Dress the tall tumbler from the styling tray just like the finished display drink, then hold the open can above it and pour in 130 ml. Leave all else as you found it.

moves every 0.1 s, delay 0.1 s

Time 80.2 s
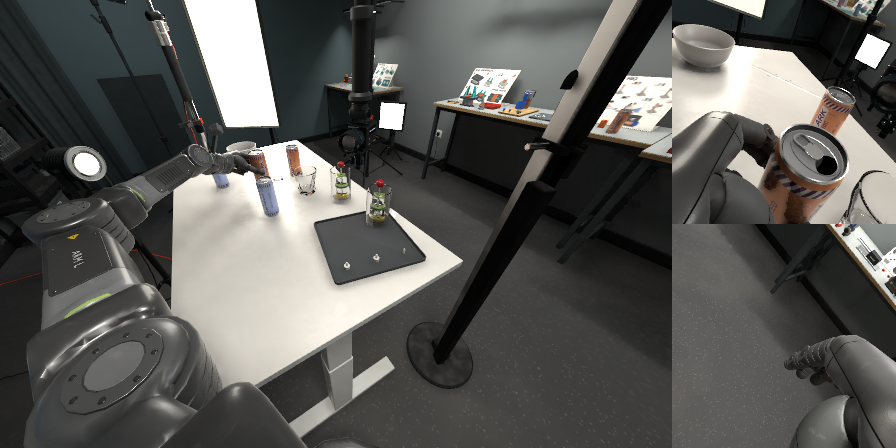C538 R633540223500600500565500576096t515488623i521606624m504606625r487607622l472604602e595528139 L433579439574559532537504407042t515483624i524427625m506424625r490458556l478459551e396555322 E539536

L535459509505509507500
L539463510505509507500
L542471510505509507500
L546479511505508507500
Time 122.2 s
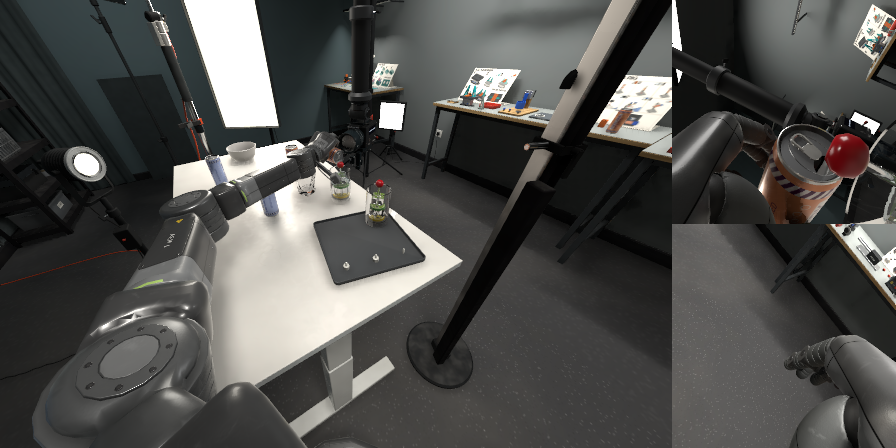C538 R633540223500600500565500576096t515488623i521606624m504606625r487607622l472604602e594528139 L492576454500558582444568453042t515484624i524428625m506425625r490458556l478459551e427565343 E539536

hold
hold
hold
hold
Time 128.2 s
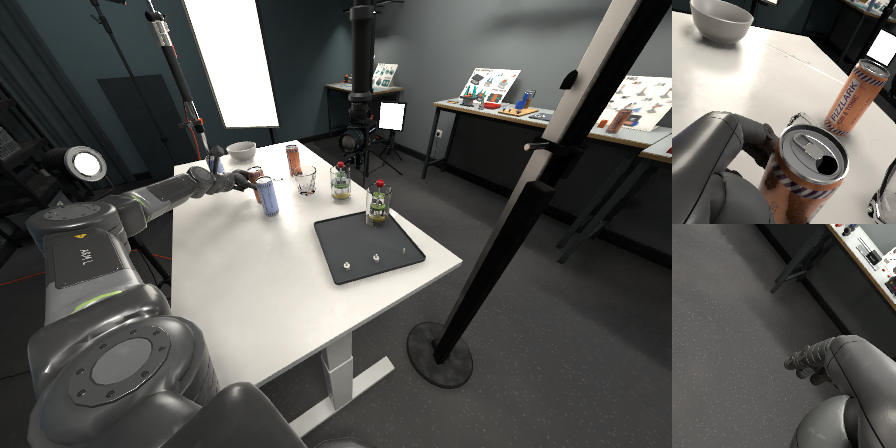C538 R633540223500600500565500576096t515488623i521606624m504606625r487607622l472604602e595528139 L427596437574558534541500409046t515486624i524426625m506424625r490458556l478459551e395556322 E539536

Lt500502500i500498500m500498500
Lt500504500i500493500m500494500r500501501l500501501
Lt500505500i500493500m500494500r500503503l500501504
Lt500502500m500496500r500502506l500501503
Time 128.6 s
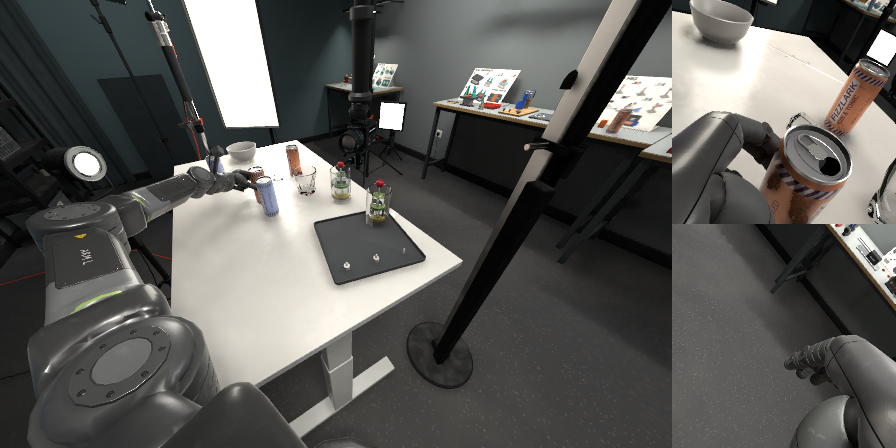C538 R633540223500600500565500576096t515488623i521606624m504606625r487607622l472604602e595528139 L427596437574558534541500409054t515489624i524421625m506419625r490458557l478459552e395556322 E539536

Lm500499500l501501506
L500498499t500501500i500497500m500498500r500500503
L491492495t500504500i500495500m500496500r500500502l501501504
L480485490m500496500r500500502
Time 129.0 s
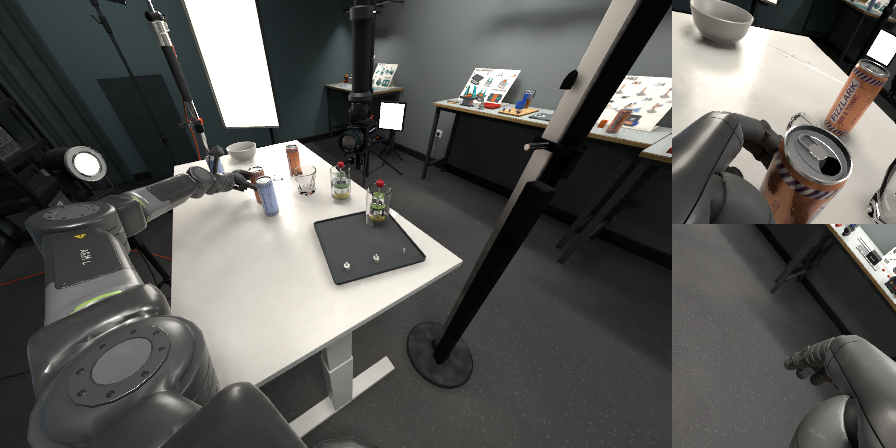C538 R633540223500600500565500576096t515488623i521606624m504606625r487607622l472604602e595528139 L426596437574558534541500409059t515491624i524416625m506416625r490460563l479461558e395556322 E539536

L474479486r500500502
L477477483r500500502e485498480
L484471478
L492466473
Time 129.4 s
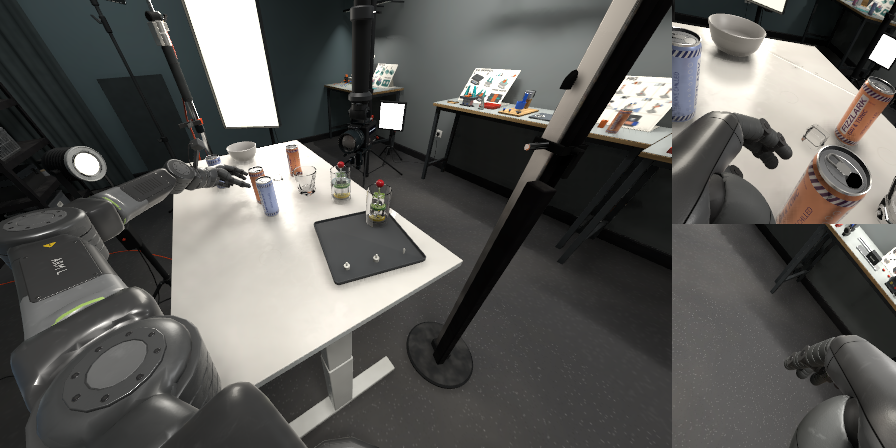C538 R633540223500600500565500576096t515488623i521606624m504606625r487607622l472604602e595527139 L417588431574558534542500409066t515494624i524413625m506413625r490460565l479461559e391555316 E539536

L496462469500500500500
L498461469
L498461469500500499500
L498463471
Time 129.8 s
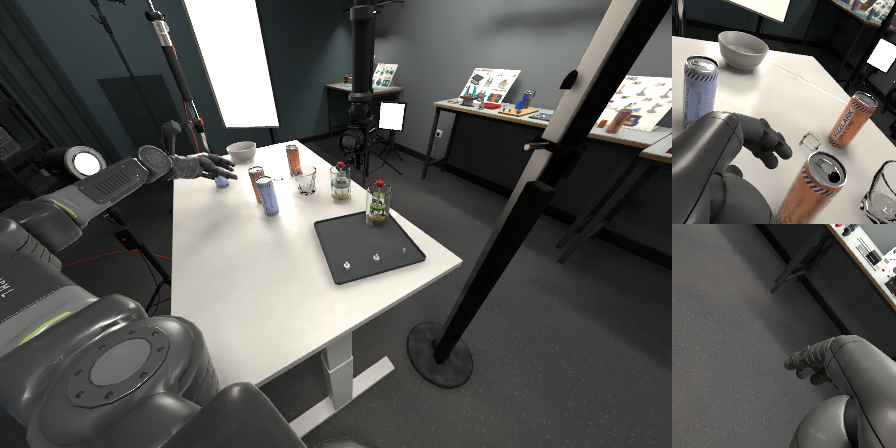C538 R633540223500600500565500576096t515488623i521606624m504606625r487607622l472604602e595527139 L414573419574558535542500409066t515494624i524413625m506413625r490460565l479461559e383551304 E539536

L499476482
L501490493
hold
hold
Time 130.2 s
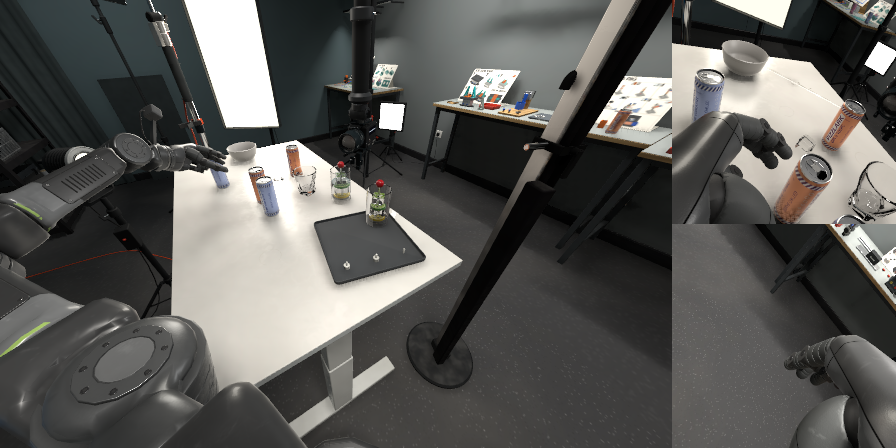C538 R633540223500600500565500576096t515488623i521606624m504606625r487607622l472604602e595527140 L413565413574557534542500409066t515494624i524413625m506413625r490460565l479461559e380547297 E539536

L501500501
hold
hold
L503500501
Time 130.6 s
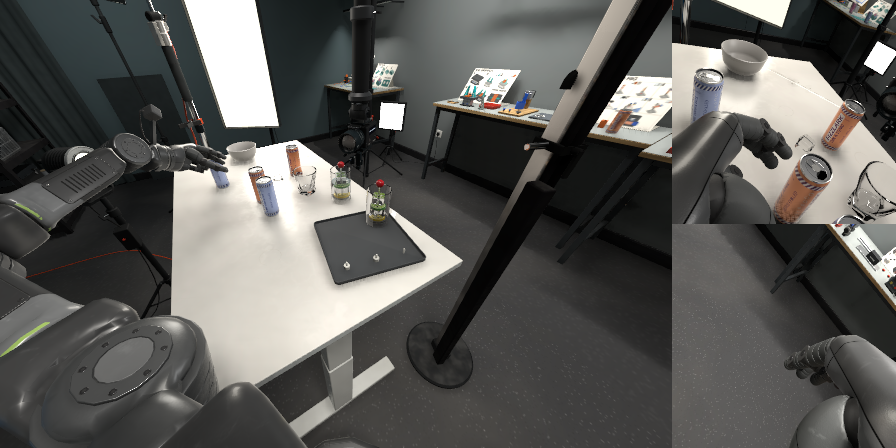C538 R633540223500600500565500576096t515488623i521606624m504606625r487607622l472604602e595527139 L413565413575557534542500409066t515494624i524413625m506413625r490460565l479461559e380548296 E539536

hold
hold
hold
hold
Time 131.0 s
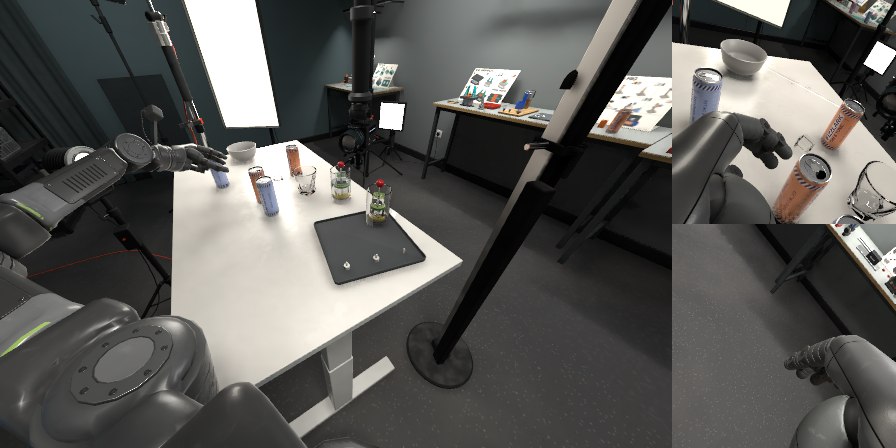C538 R633540223500600500565500576096t515488623i521606624m504606625r487607622l472604602e595527139 L414565413575557534542500409066t515494624i524413625m506413625r490460565l479461559e380548296 E539536

hold
hold
hold
hold
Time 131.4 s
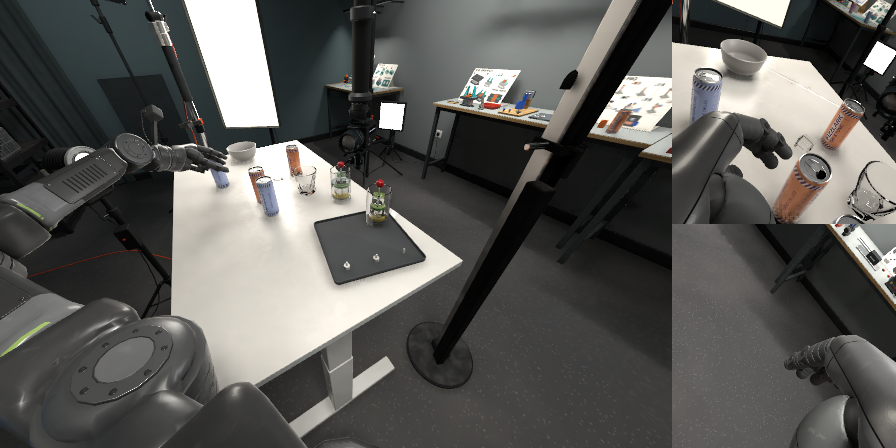C538 R633540223500600500565500576096t515488623i521606624m504606625r487607622l472604602e595527139 L414565413575557534542500409066t515494624i524413625m506413625r490460565l479461559e380548297 E539536

hold
hold
hold
hold
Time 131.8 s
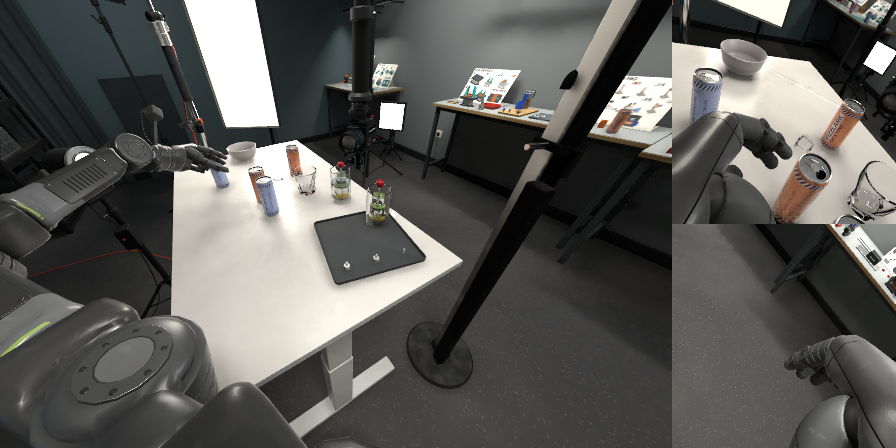C538 R633540223500600500565500576096t515488623i521606624m504606625r487607622l472604602e595527139 L414565413575557534542500409066t515494624i524413625m506413625r490460565l479461559e380548297 E539536

hold
hold
hold
hold
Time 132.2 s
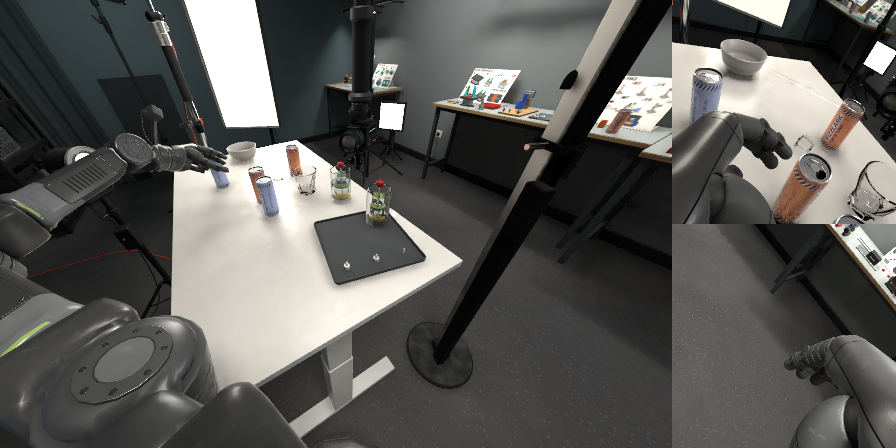C538 R633540223500600500565500576096t515488623i521606624m504606625r487607622l472604602e595527139 L414565413575557534542500409066t515494624i524413625m506413625r490460565l479461559e380548297 E539536

done
